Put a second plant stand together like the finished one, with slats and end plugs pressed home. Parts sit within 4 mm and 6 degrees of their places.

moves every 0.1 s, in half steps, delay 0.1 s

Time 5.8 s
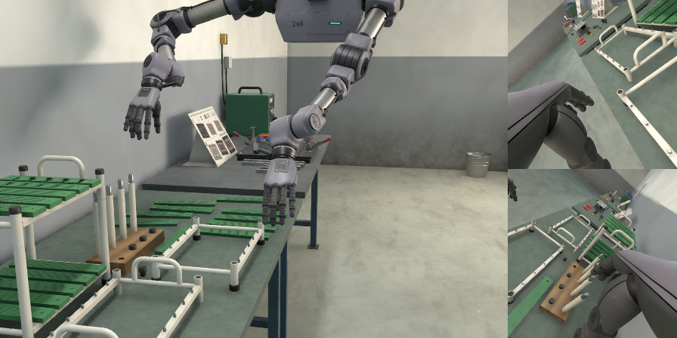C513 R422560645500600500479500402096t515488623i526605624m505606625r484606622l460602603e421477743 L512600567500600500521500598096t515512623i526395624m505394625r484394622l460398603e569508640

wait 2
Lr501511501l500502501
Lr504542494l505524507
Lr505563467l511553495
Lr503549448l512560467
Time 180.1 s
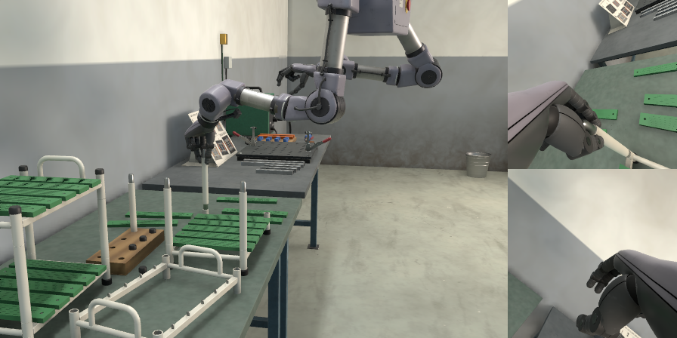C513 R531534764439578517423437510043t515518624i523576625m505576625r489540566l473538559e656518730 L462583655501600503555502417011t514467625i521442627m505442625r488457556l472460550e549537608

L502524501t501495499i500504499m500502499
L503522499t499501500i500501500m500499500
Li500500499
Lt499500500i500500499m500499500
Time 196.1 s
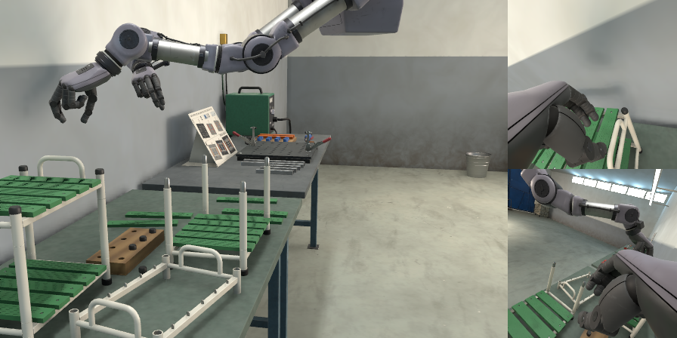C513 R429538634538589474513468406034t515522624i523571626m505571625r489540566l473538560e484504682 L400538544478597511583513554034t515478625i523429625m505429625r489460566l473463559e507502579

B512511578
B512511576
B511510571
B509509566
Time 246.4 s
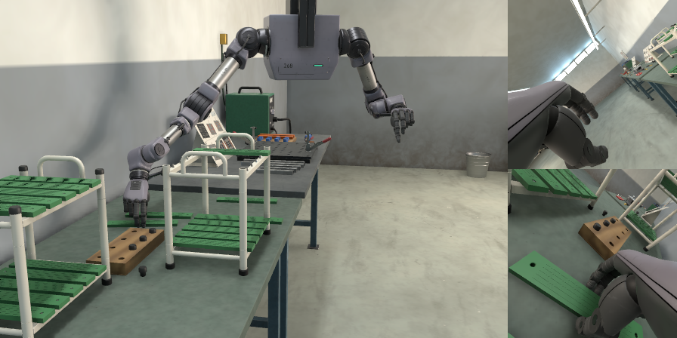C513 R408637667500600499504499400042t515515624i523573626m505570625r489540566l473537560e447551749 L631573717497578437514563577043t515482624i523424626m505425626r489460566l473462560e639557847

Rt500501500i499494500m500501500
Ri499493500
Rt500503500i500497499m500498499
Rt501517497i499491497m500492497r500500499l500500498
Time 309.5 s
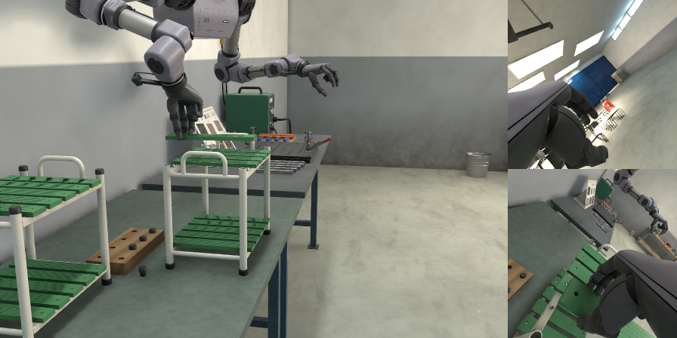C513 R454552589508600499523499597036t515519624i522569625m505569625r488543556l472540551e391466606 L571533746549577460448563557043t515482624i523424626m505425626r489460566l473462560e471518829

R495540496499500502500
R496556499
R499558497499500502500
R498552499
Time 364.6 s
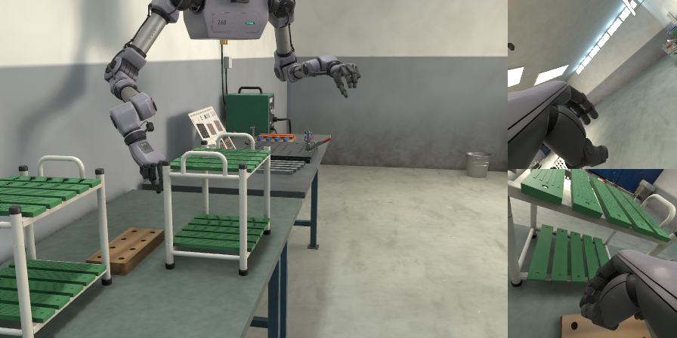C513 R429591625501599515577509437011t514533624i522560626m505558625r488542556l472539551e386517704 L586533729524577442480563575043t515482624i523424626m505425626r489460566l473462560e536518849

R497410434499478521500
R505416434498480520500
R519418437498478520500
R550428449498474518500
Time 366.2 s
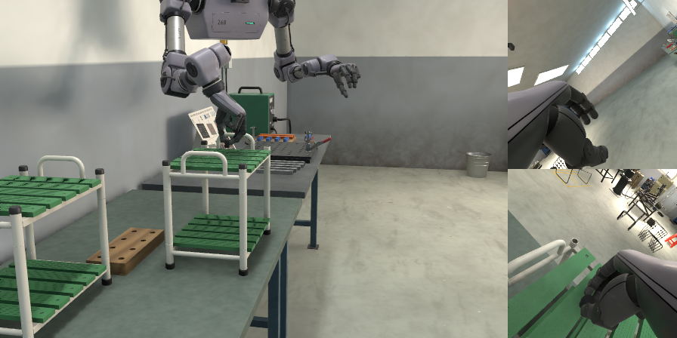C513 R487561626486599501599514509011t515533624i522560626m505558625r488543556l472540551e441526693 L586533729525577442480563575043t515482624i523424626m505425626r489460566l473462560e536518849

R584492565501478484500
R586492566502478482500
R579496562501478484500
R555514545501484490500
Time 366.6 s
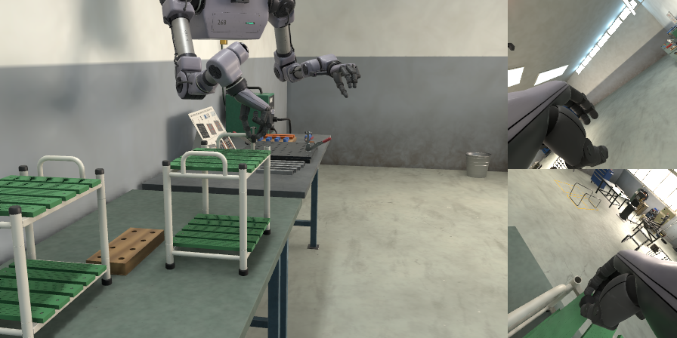C513 R505559640498600500597501525011t515533624i522560626m505558625r488543556l472540551e452528702 L586533729524577442480563575043t515482624i523424626m505425626r489460566l473462560e536518849

R530530525502492494500
R510524509
hold
R500500500
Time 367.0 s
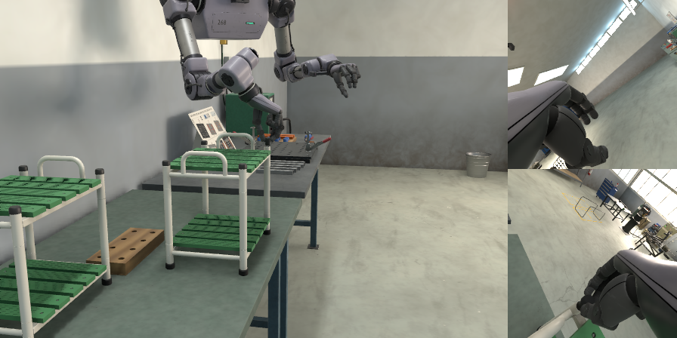C513 R511563644502600501595498531011t515533624i522560626m505558625r488543556l472540551e454528705 L586533729524577442480563575043t515482624i523424626m505425626r489460566l473462560e536518849

hold
R500502500
R500504500
R497508501501500498500
R497510501
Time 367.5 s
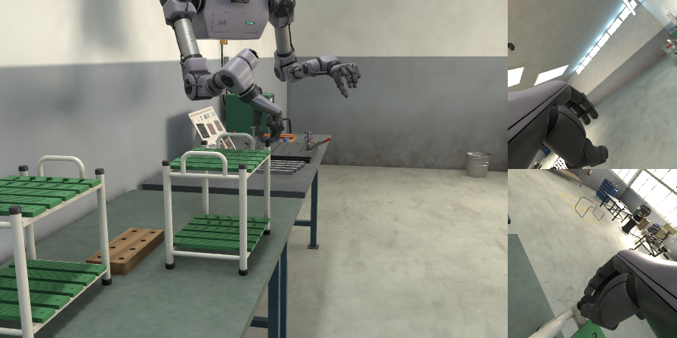C513 R511564645503600501595497531011t515533624i522560626m505558625r488543556l472540551e454529705 L586533729524577442480563575043t515482624i523424626m505425626r489460566l473462560e536518849

R497512501
R497512501
hold
R497512501499500502500
hold
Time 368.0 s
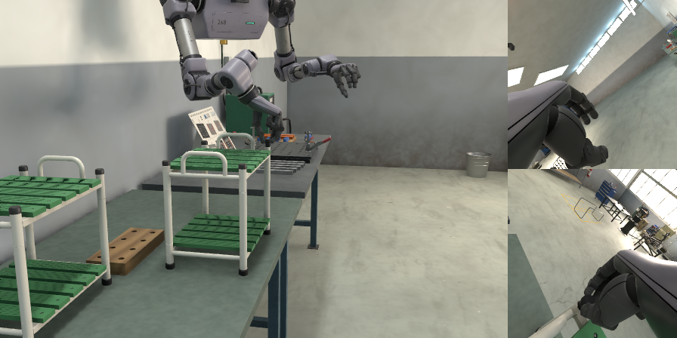C513 R511564644503600501595496531011t516533624i522560626m505558625r488543556l472540551e454529705 L586533729524577442480563575043t515482624i523424626m505425626r489460566l473462560e536518849

hold
R497508503
R497506501t506539480m500480489
R499506502
hold
R499506504
hold
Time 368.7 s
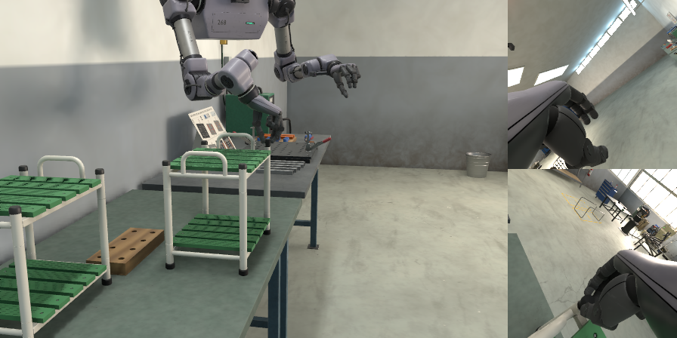C513 R511564645503600500595497531011t516532624i522560626m505558625r488543556l472540551e454529705 L586533729524577442480563575043t515482624i523424626m505425626r489460566l473462560e536518849

R497506503
R495506503
hold
R496506501
R496506499
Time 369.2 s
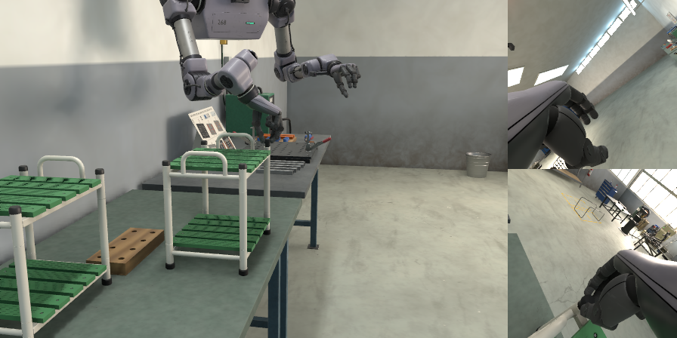C513 R510564645503600500595497531011t516533624i522560626m505558625r488543556l472540551e453529705 L586533729524577442480563575043t515482624i523424626m505425626r489460566l473462560e536518849

R497506497
R499506497
hold
R503504499
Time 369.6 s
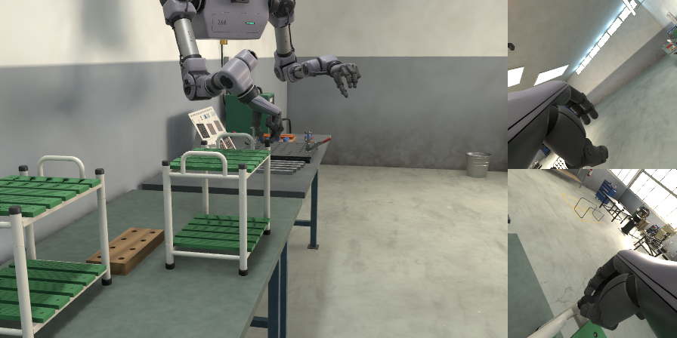C513 R510565644503600501595497531011t516532624i522560626m505558625r488543556l472540551e453529705 L586533729524577442480563575043t515482624i523424626m505425626r489460566l473462560e536518849

R504500499
R504498501
R501498504t504539480
hold
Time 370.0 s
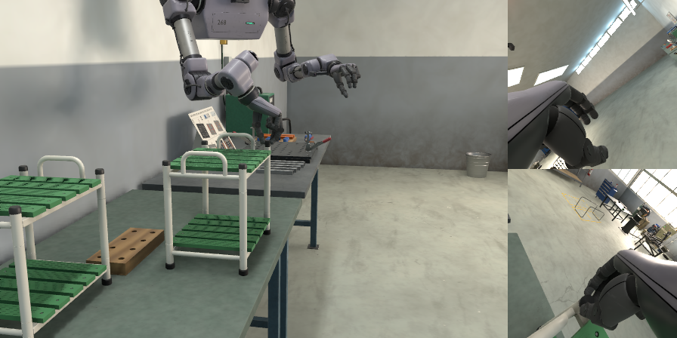C513 R511565644502600501595497531011t516532624i522560626m505557625r488543556l472540551e454529705 L586533729524577442480563575043t515482624i523424626m505425626r489460566l473462560e536518849

R497500501
R498504499
R500506500
hold
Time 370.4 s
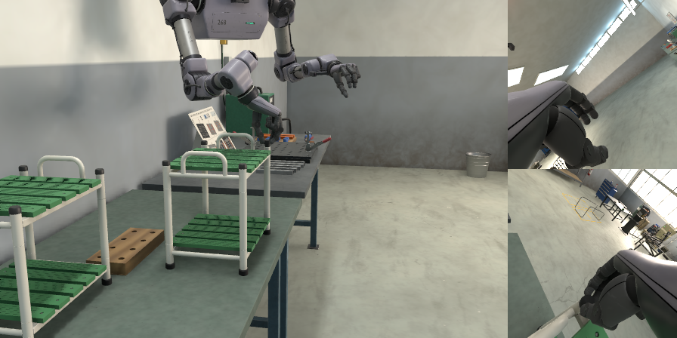C513 R510565645503600501595497531011t516532624i522560626m505557625r488543556l472540551e454529705 L586533729524577442480563575043t515482624i523424626m505425626r489460566l473462560e536518849

R500502500
hold
hold
R500508500
R500514500
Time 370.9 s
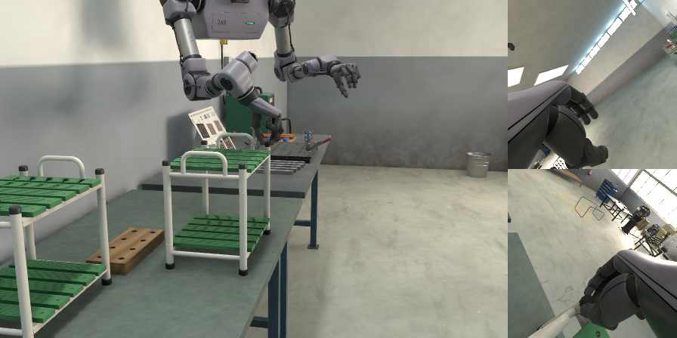C513 R510566644503600501595497531011t516532624i522560626m505557625r488543556l472540551e453529705 L586533729524577442480563575043t515482624i523424626m505425626r489460566l473462560e536518849

R497518501
R497520501
hold
Rt505541479i498477490
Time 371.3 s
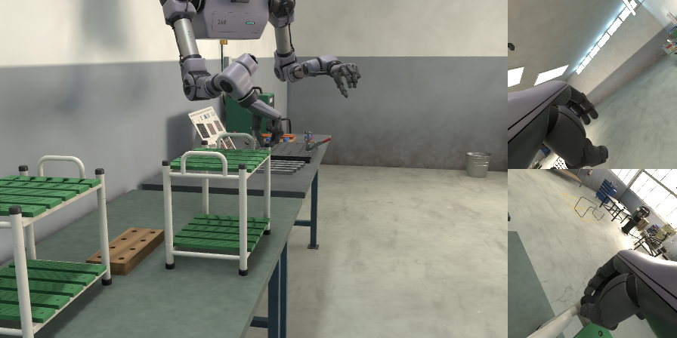C513 R511567644503600500595497531011t516532624i522560626m505557625r488543556l472540551e453529705 L586533729524577441480563575043t515482624i523424626m505425626r489460566l473462560e536518849

R497512503
R497506503
R499500502
R500494500
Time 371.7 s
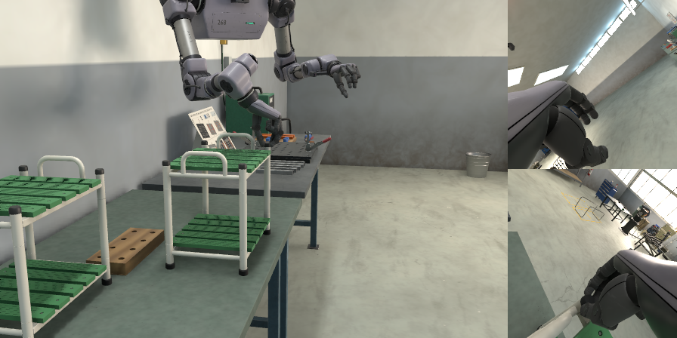C513 R510567644503600500595497531011t516533624i522560626m505558625r488543556l472540551e453529705 L586534729524577442480563575043t515482624i523424626m505425626r489460566l473462560e536518849

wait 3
R502498501t502522492i499488496m500489495
R502502501t500499500i500499500m500499500
Ri500501500m500501500
R500502500
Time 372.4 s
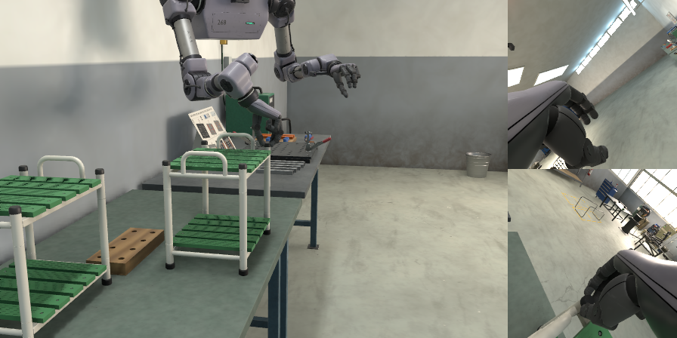C513 R511567644503600501595497531014t516530625i522561626m505558626r488543556l472540551e454529705 L586533729524577442480563575043t515482624i523424626m505425626r489460566l473462560e536518849

Rt500501500i500501500m500501500
R500498500t500500499i500501500m500501500
R500482500t500497499i500505499m500506499
R499460502t500499499i500502499m500505499r500499503l500499502
R498436508t499497500i500504500m500506500r500498504l500499504
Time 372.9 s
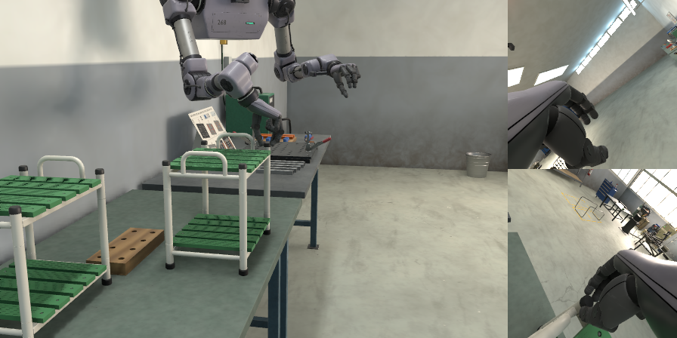C513 R510565645503600501595497531020t516528624i522564626m505562625r488543556l472540551e454529705 L586533729524577442480563575043t515482624i523424626m505425626r489460566l473462560e536518849

R495424522t499495500i500505500m500506500r500498506l500499504
R488434542t499493500i501508500m500508500r500499505l500499505
R484448562t500491500i501509500m500509500r500499505
R484464562t500490500i501510500m500510500l500499503
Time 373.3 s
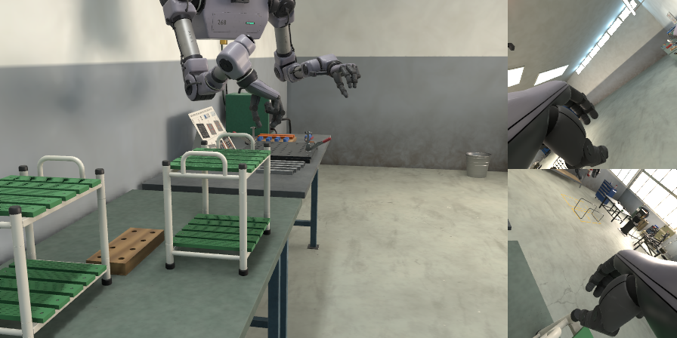C513 R509550651503600500595497531034t515522624i523571625m505571625r489541563l473538557e455530710 L586533729524577442480563575043t515482624i523424626m505425626r489460566l473462560e536518849

R488476544t500493500
R493486523i500503500m500504500r500500501
Rl500500501
hold
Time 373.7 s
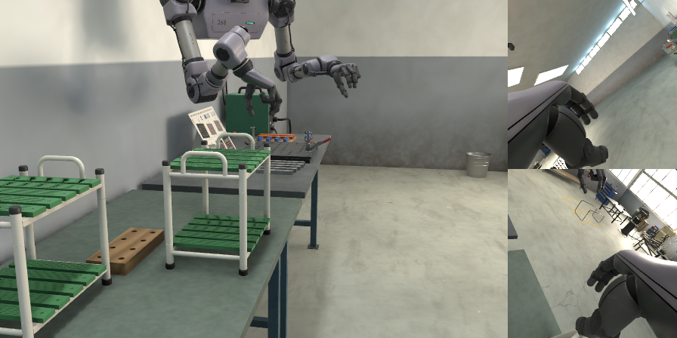C513 R506545659503600500595497531050t515514624i523579625m505579625r489540566l473538559e455531715 L586533729524577442480563575043t515482624i523424626m505425626r489460566l473462560e536518849

hold
hold
hold
hold
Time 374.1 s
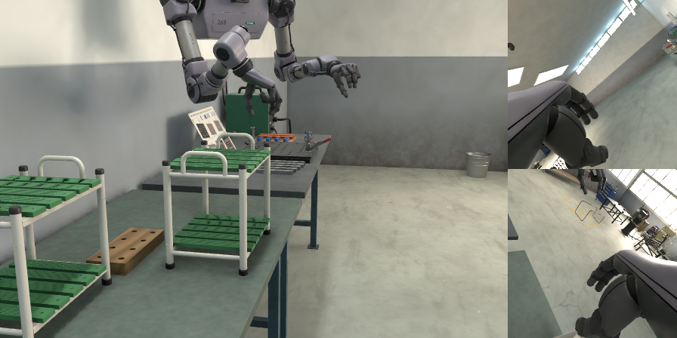C513 R506546659503600501595497531050t515514624i523579626m505579625r489540566l473538560e455531715 L586533729524577442480563575043t515482624i523424626m505425626r489460566l473462560e536518849

hold
hold
hold
hold
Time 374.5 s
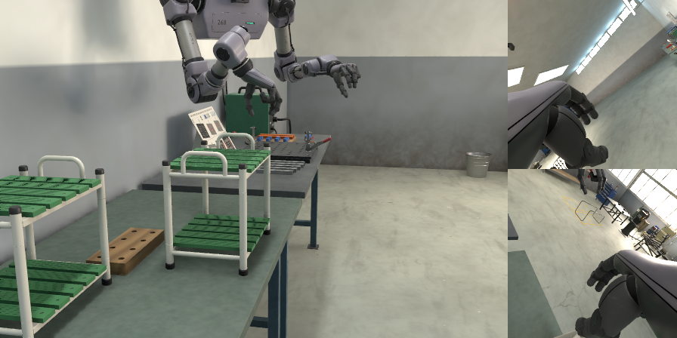C513 R506546659503600501595497531050t515514624i523579626m505579625r489540566l473538560e455531715 L586533729524577442480563575043t515482624i523424626m505425626r489460566l473462560e536518849

done
